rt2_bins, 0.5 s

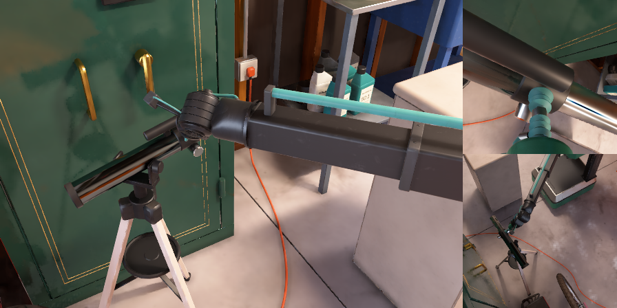R 891 502 773, 71 -12 -69, 52 -57 63, 0. Camera 148 800 1340, 69 -38 -62, -49 -87 0

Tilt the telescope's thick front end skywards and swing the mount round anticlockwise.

0 143 125 119 148 128 160 255
